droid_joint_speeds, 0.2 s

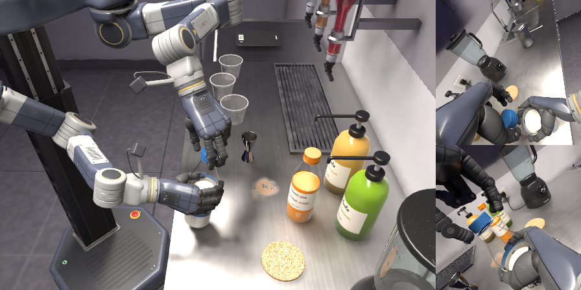R joints -67 44 74 85 27 -66 3, 534 140 110, -7 94 -34, 100 7 0, 31, tips 15 24 123, 21 71 124, 4 69 123, -13 71 121, -27 83 109. L joints 40 101 -81 99 71 -74 54, 540 119 216, 2 2 -100, -99 15 -2, 50, tips 15 -14 124, 24 -79 126, 6 -79 126, -10 -40 66, -21 -40 59. Torso joints 628. Camera 962 -244 749, -54 51 -67, 69 72 0

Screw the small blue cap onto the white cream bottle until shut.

[0.00, 0.00, 0.00, 0.00, 0.00, 0.00, 0.00, 0.83, 0.000, 0.000, 0.000, 0.000, 0.000, 0.000, 0.000, 0.000, 0.000, 0.000, 0.000, 0.000, 0.000, 0.000, 0.000, 0.08, -0.03, 0.02, 0.02, 0.00, 0.02, -0.07, 0.69, 0.000, -0.051, 0.000, 0.000, 0.056, 0.000, 0.000, 0.057, 0.001, 0.000, 0.000, 0.000, 0.000, 0.000, 0.000, 0.000]
